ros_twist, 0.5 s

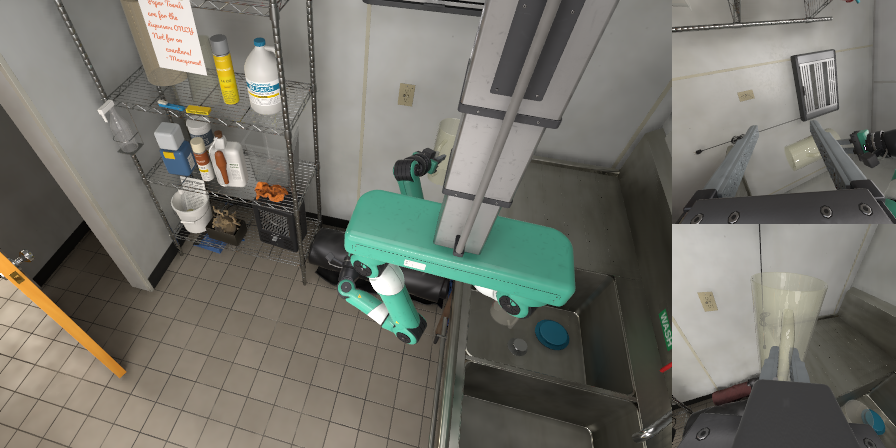R 436 85 1313, 86 -33 -39, -36 -93 -1, 14. L 249 288 1111, 93 5 35, -35 -12 93, 71. Base. Camera -672 88 2222, 61 20 -77, 31 -95 0

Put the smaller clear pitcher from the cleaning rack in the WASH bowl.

right_twist: {linear: {x: -0.026, y: -0.186, z: -0.148}, angular: {x: -0.02, y: -0.08, z: -0.44}}
right_gripper: {position: 0.000}
left_twist: {linear: {x: 0.000, y: 0.000, z: 0.000}, angular: {x: 0.00, y: 0.00, z: 0.00}}
left_gripper: {position: 0.071}
cmd_vel: {linear: {x: 0.000, y: 0.000}, angular: {z: 0.000}}
